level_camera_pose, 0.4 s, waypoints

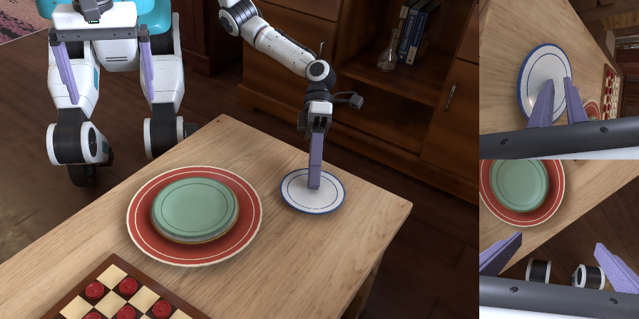R -236 437 697, 0 100 0, -99 0 -11, 128. L 167 654 686, -10 56 -82, -7 -83 -56, 17. Camera 1115, 0 65 76, 100 -1 0
R441609424500600500401500489128 L542663421490556418493417444017

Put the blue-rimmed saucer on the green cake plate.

L542665430486557419490418444018
